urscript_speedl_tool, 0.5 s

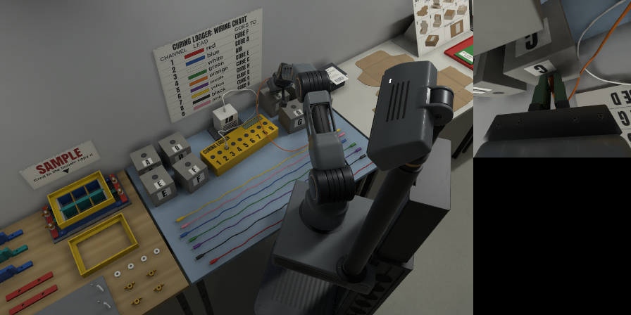R 128 1118 1270, -20 86 46, -95 -5 -32, 10. Base. Camera 1242, -3 78 62, 100 4 0

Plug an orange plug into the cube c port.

speedl(in_tool([0.004, 0.002, 0.006, 0.00, 0.01, 0.00]), a=5)
rq_move(197)
set_base([0.000, 0.000, 0.000])
